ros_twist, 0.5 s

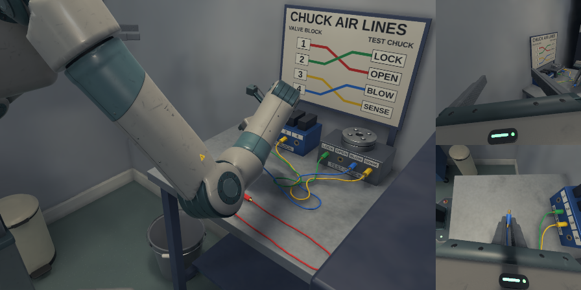R 572 -218 87, 12 54 -83, 98 -22 0, 14. L 589 321 365, 84 -54 -7, -54 -84 -2, 128. Base. Camera -135 -795 629, 62 61 -50, 69 -72 -2

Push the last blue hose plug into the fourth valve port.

right_twist: {linear: {x: 0.067, y: -0.038, z: 0.003}, angular: {x: 0.00, y: -0.01, z: -0.72}}
right_gripper: {position: 0.000}
left_twist: {linear: {x: 0.000, y: 0.000, z: 0.000}, angular: {x: 0.00, y: 0.00, z: 0.00}}
left_gripper: {position: 0.128}
cmd_vel: {linear: {x: 0.000, y: 0.000}, angular: {z: 0.000}}
